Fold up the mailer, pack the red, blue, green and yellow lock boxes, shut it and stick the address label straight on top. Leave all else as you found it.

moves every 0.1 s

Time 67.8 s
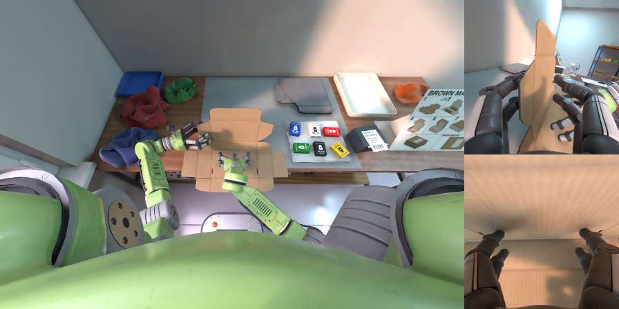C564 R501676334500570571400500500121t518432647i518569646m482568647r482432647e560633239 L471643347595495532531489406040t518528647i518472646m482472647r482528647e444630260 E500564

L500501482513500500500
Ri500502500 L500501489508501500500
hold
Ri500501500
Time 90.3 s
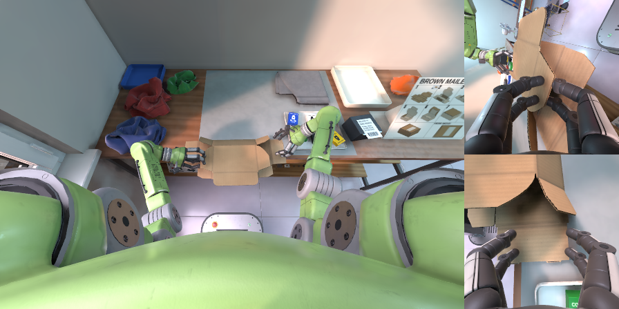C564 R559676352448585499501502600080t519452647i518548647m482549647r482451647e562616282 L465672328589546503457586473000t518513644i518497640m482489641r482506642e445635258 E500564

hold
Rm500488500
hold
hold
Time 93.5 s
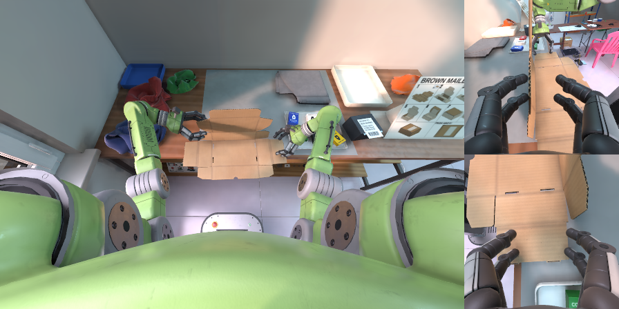C564 R559675351448585499501502600080t519452647i518548647m482548647r482451646e562615281 L468643355591541500496508400044t519530647i518470647m482470647r482530647e437617283 E500564

Rr500517500 L503497522487492500500
L503499522488490500500
L503500521489489500500
L503502521489488500500
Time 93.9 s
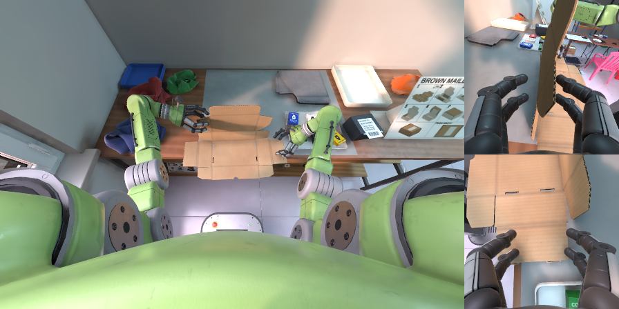C564 R559675351448585499501502600080t519452647i518548647m482548647r482451646e563615281 L469642364592540503509489401044t519530647i518470647m482470647r482530647e436615289 E500564

L503503521489487500500
L504505520488487499500
L504506521488487499500
L503507519488487499500
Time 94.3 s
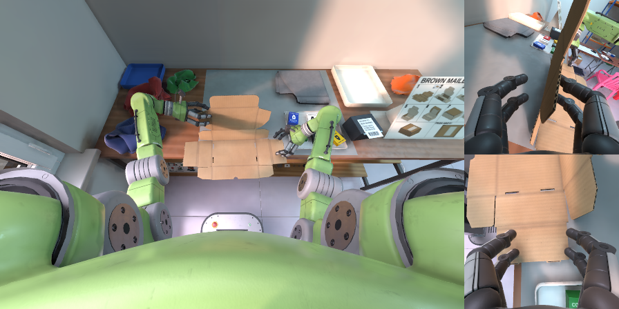C564 R559675351448585499501502600080t519452647i518548647m482548647r482452646e562615281 L470644373591540512525471408044t519530647i518470647m482470647r482530647e436614292 E500564

L502504512493491499500
Rm500489500
Rr500518501
hold
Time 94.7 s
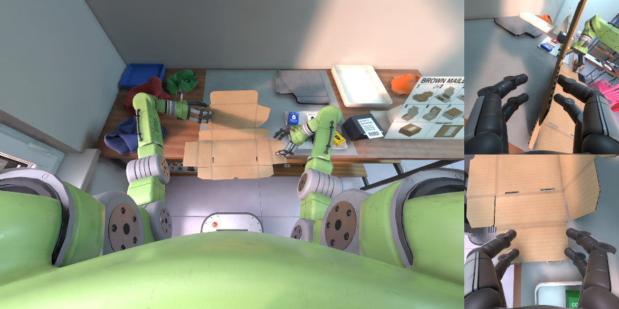C564 R559675351448585499501502600080t519452647i518548647m482548647r482452646e563615281 L470645376590540517532465412044t519530647i518470647m482470647r482530647e437614292 E500564

R499506498 L500500499
R499502498 L498499495
R499497498r500518500 L496498491
R500492498 L494498489
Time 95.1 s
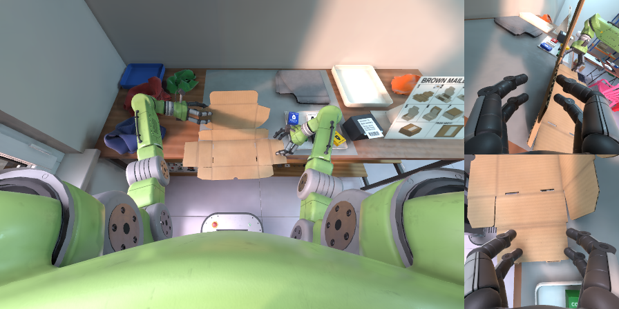C564 R559675350447585499501502600080t519452647i518548647m482544647r482462647e562615280 L469645374590540517532465412044t519530647i518470647m482470647r482530647e436615290 E500564

R499488498503499500500t500502500i500498500m500498500r500501500 L491497488
R493489498505494500500t500503500m500505500r500490500 L478496490
R487493498507488499500t500502500m500504500 L465496494
R485495498508485499500t500504500i500496500 L457497498
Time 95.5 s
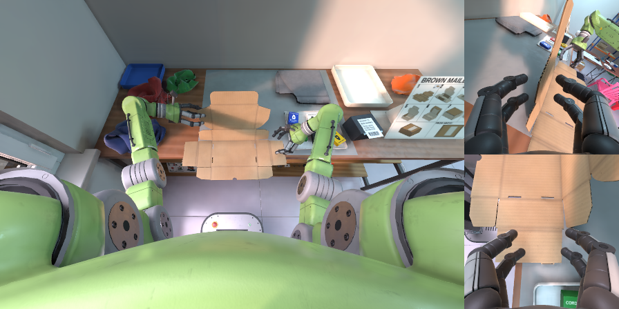C564 R557671350448585500495497600077t519454647i518546647m482542647r482463647e560614278 L462644371590540517532466412044t519530647i518470647m482470647r482530647e433614289 E500564

R484496499508484499500t500502500i500498500m500498500r500499500 L458500499500501501500t500497500i500503500m500503500r500497500
R484495499508485499500t500504500i500495500 L466505502502502505500t500495499i500506499m500506499r500493499
R484495498509485499500t500504499i500494499m500493499r500507499 L475510506506504508500t500487496i500518495m500518495r500481494
R485495497509485499500t500516497i500476496m500476495r500524495 L479513507508504510500t500496500i500503500m500503500r500496500
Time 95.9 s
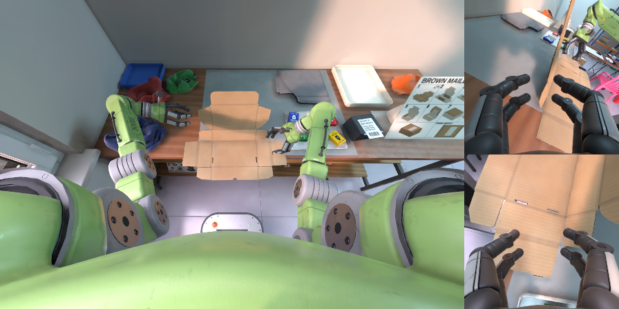C564 R550669349450586499470484594068t519458647i518542647m482540647r482460647e558615276 L446646372588544516531471410033t519524646i518476645m482476645r482523646e426610293 E500564

R485495498508485499500t500503500i500497500m500496500r500504500 L481513507508504511500t500495499i500507499m500507499r500493499
R485495498508485499500t500503500i500496500m500497500r500503500 L481514507508504512500t500486496i500519494m500518494r500482494
R485495498508484499500t500500501i500504502m500506502r500494502 L483514508508504512500t500498501i500502501m500502501r500499501
R485496498508484499500i500500501m500502501 L496516507508505510500t500500502i500500502m500500502r500501502
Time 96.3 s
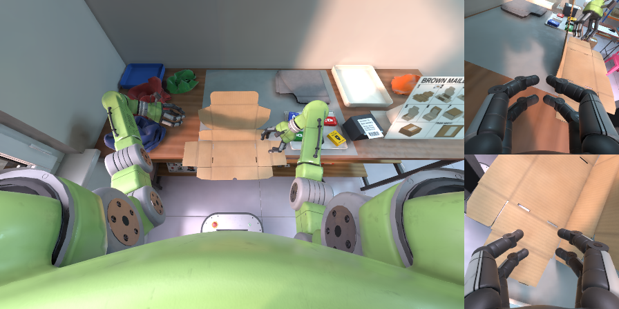C564 R543667349452588498450474582054t519464646i518534646m482532646r482469646e555616274 L437652376582555516529486405006t519512643i518491642m482490642r482508642e423610297 E500564

R485496498508485499500i500498501m500500501r500500501 L511518505508506509500t500502502i500499502m500499502r500501502
R482498498508485499500t500502500i500496500m500496500r500505500 L520520504509507509500t500486495i500519492m500519492r500481492
R480500499508485499500t500510498i500484496m500484496r500517496 L522520503509507509500t500497500i500502501m500502501r500498501
R479502499507486500500t500501500i500498500m500498500r500502500 L522520503508507509500t500499502i500499503m500499503r500501503
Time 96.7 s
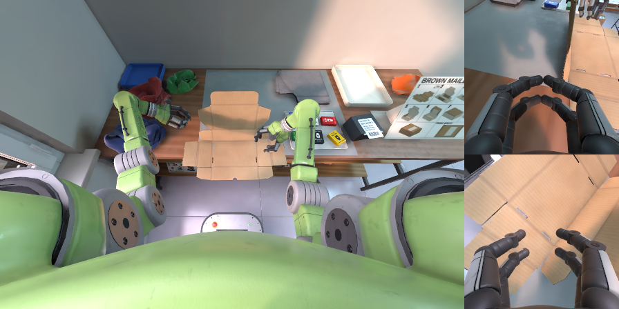C564 R536666348454589498434467568049t519467646i518531647m482531646r482470647e553618273 L442660378576563516521499402000t519510643i518494642m482493642r482506642e428614297 E500564

R478502499507486500500t500510498i500486497m500487497r500513497 L521519503507507508500t500502503i500496505m500497504r500503504
R478501499508485500500t500499501i500505502m500506502r500493502e494509501 L519518501505504505500t500498502i500501502m500501502r500498502e507504501
R478502499508485499500t500501501i500502501m500503501r500496501 L518516499t500496500i500505500m500504500r500495500
R478502499507486499500 L519515498t500495500i500505500m500505500r500495500
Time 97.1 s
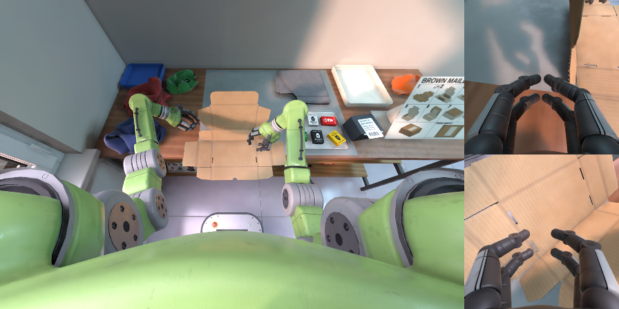C564 R526667348455589498420461546036t519473646i518525646m482525646r482475646e550621273 L451669379572568515513509401002t519510647i518492647m482491647r482508647e432616297 E500564

R478502499507485500500t500501501i500501501m500501501r500499501 L518514498500500500500t500494500i500504500m500505500r500496500
R478501499507485500500t500504499i500494499m500494499r500507499 L512509499t500497499i500505498m500505498r500495498
R478501499508485500500t500502500i500498500m500498500r500502500 Lt500485492i500522488m500521488r500478488
R478501499508486500500t500506499i500492498m500493499r500508498 Lt500474483i500538473m500537474r500462473
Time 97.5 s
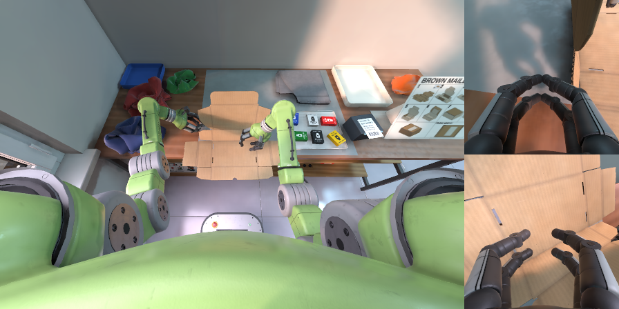C564 R516668348456590498412458523032t519475646i518523646m482524646r482477646e548623273 L456673379572568515512509401000t519506646i518495646m482494646r482505647e435618296 E500564

R478502499508486500500t500512497i500485495m500485496r500515495 Lt500466475i500546460m500546461r500454460
R479502500507485499500t500501500i500499500m500499500r500501500 Lt500467476i500545461m500545462
R479503500507486499500i500504502m500503501r500496502
R478509499505492500500t500494502r500491503
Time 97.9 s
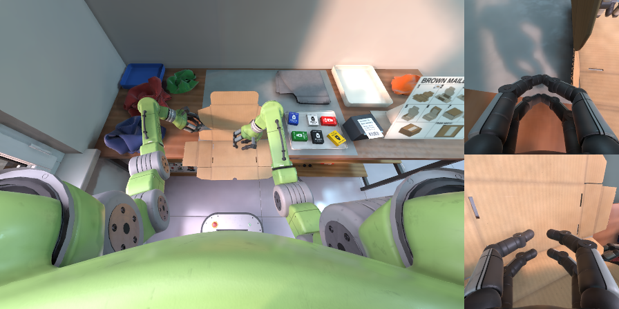C564 R508669348458591498409458502019t519481645i518516644m482517645r482484644e545624274 L456673379572568515513509401000t519505645i518496646m482495645r482504646e435618296 E500564

R479515498
R487511498i500502500
R495504499500500500500
hold
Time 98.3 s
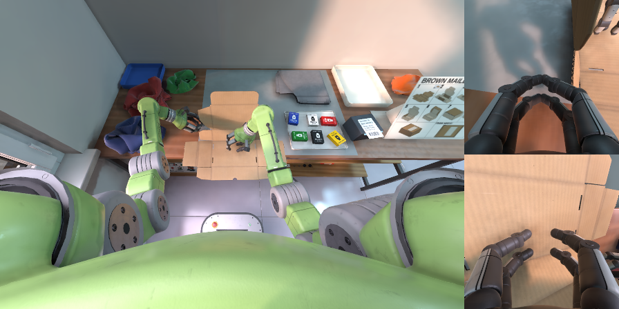C564 R501674348458591498409458497030t519477647i518523647m482522646r482477647e544626274 L456673379572568515513509401000t519505645i518496646m482495645r482504646e435618296 E500564

R501499499
hold
R501500499
R502502499
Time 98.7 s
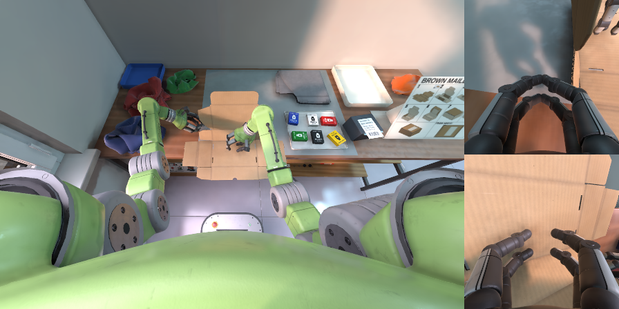C564 R501674348458591498409458497030t519477647i518523647m482522646r482477647e543626274 L456673379572568515513509401000t519505645i518496646m482495645r482504646e435618296 E500564

R502503499
R501503499
R501503499
R501503498
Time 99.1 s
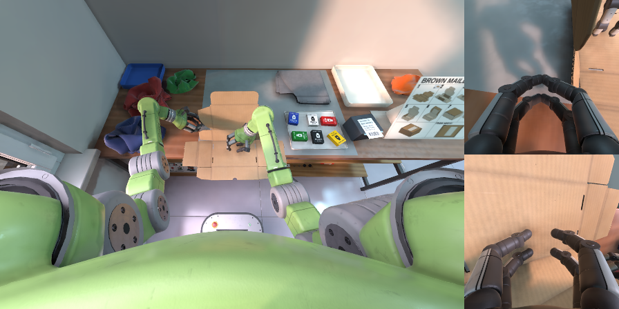C564 R502675348458591498409458497030t519478646i518523647m482522646r482477647e544626274 L456673379572568515513509401000t519505645i518496646m482495645r482504646e435618296 E500564

R501504498
R501505498
Rt500498501
hold
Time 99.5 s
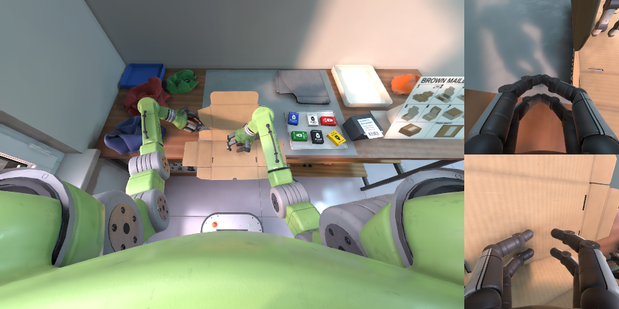C564 R502676348458591499409458497027t518480645i518523647m482522646r482479646e544626274 L456673379572568515513509401000t519505645i518496646m482495645r482504646e435618297 E500564

Rt500496502r500498501
Rt500495502r500497501
Rt500494502 L501499498
R500504498t500494502 L502499494
R500505498t500493502r500496501 L504499490500501500500
L506500489
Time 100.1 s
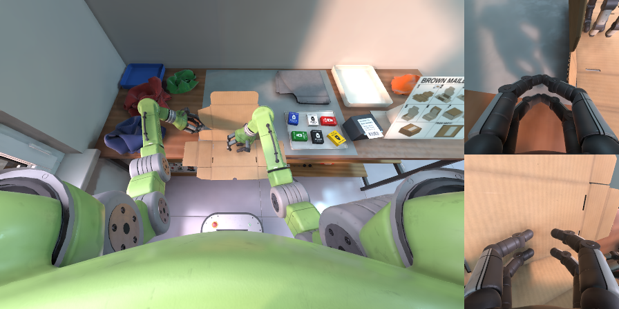C564 R502675348458591499409458497027t518480646i518523647m482522646r482479646e544626274 L457673377572568515512509401000t519505645i518496646m482495645r482504646e435619295 E500564

R500506498t500492503 L506500489500501500500
Rr500496501 L506500488500502500500
Rt500491503r500495501 L506499488
L506501486
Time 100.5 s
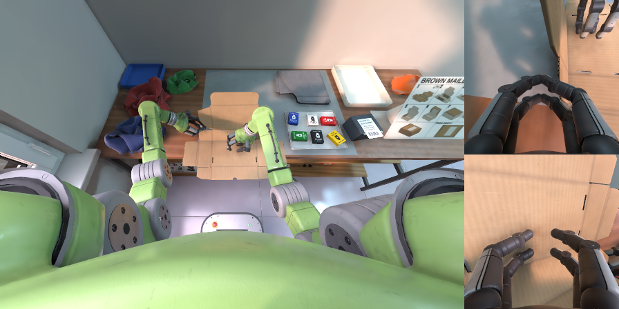C564 R502676349458591499409458497028t519480646i518523647m482522646r482478646e544626275 L459672373572568514511509401000t519504645i518496646m482495645r482504646e437621291 E500564

Rt500490503 L507503484
L507505482t499469478
Rt500490503r500495502 L508506483
L506501487499502499500
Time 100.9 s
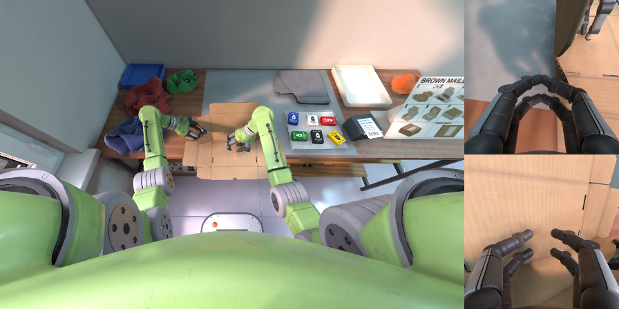C564 R502675349458591498409458497028t519479646i518523647m482522646r482478646e544626275 L461673367572568514510509401000t518504645i518495646m482495645r482504646e439623285 E500564

Rt499489503 L505500488498503498500
L505499490497503497500
Rt499488503 L504499490497503497500
L504498491497504497500
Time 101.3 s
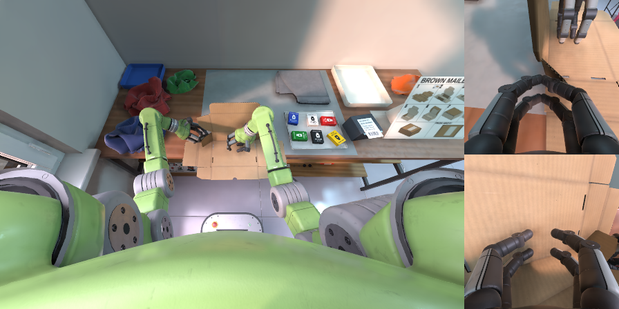C564 R502675349458591499409458497028t519479646i518523647m482522646r482478646e544626275 L463673362575566508506505400000t518504645i518496646m482495645r482504646e439623284 E500564

Rt499487504r500494502 L505498490497504497500
L506498491
L508498491
Rt499487503 L510498491
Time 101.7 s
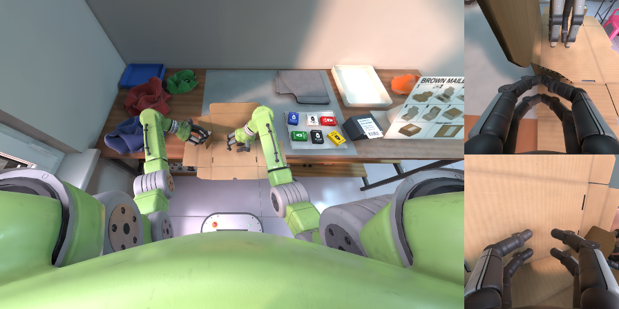C564 R502675349458591499409458497029t518478647i518523647m482522646r482477647e544626275 L465672358577564504503502400000t518504645i518495646m482495645r482504646e440623283 E500564

Rt499487503 L511498492
Rr500495501 L511499492
Rt499486503 L510499492t501471480i500542466m500541467r500458466
L510499494t501469477i500545461m500544463r500455461
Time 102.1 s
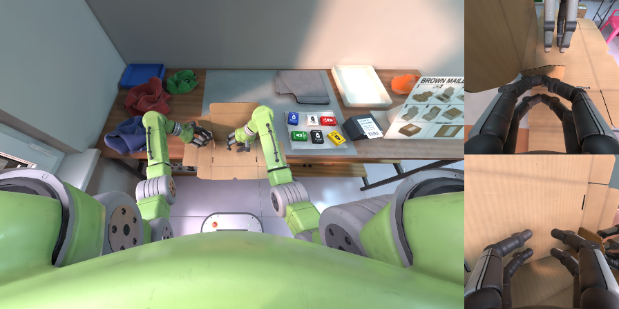C564 R502675349458591499409458497029t518478647i518523647m482522646r482477647e544626275 L469671355577564504503502400000t518504645i518496646m482495645r482504646e442624279 E500564

L511499495
Rt499487502 L511498497
L511498497t499469477
L510498497
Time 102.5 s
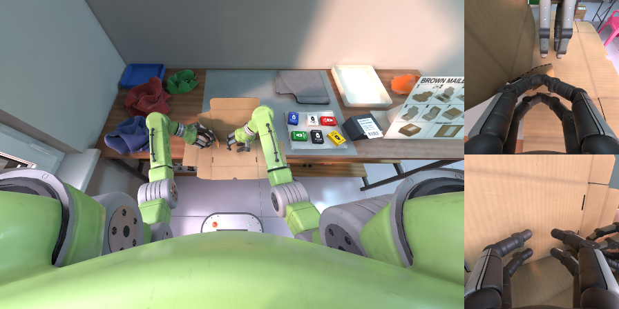C564 R502675349458591499409458497029t518478646i518523647m482522646r482477647e544626275 L473670354577564504503502400000t519504645i518496646m482495646r482504646e443625276 E500564

R501507498 L510499496
hold
L503500499
hold
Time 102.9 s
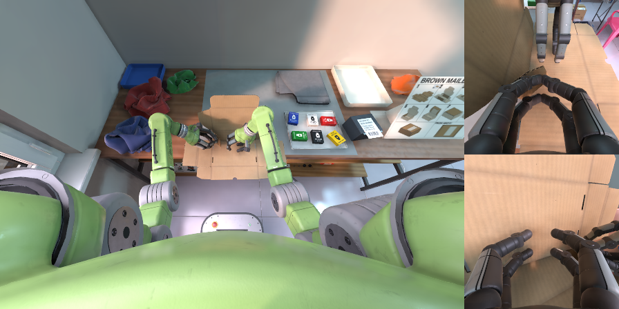C564 R502675349458591499409458497029t518478646i518523647m482522646r482477647e544626275 L476670353577564504503502400000t518504645i518496646m482495646r482504646e444625275 E500564

hold
Rt500488503r500496501
hold
L501500501
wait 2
